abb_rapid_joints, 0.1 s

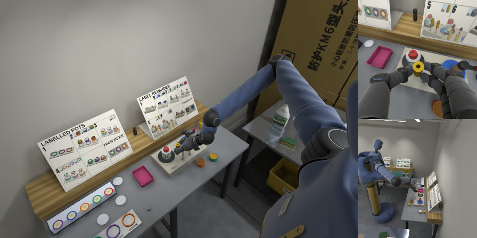R joints 95 69 -123 129 -41 -53 -129, 684 -408 182, 65 -12 -75, -18 -98 0, 15, tips 0 -20 176, 15 19 178, -15 18 178. Torso joints 839. Base. Camera 279 354 1155, 35 -67 -66, -88 -47 0
MoveAbsJ [94.7,69.0,-123.0,129.2,-40.7,-52.5,-128.8], vmax, fine, tool0;
g_MoveTo 15.3;
Set_thumb [0.0,-19.6,176.4];
Set_index [15.2,18.7,177.8];
Set_middle [-15.2,17.7,178.2];
Set_torso [838.5];
Set_base [0.0,0.0,0.0];

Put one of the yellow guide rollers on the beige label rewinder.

MoveAbsJ [95.3,74.7,-122.9,128.5,-39.8,-50.3,-132.4], vmax, fine, tool0;
g_MoveTo 0.3;
Set_thumb [0.0,-14.8,174.6];
Set_index [15.2,14.2,176.2];
Set_middle [-15.2,14.6,177.4];
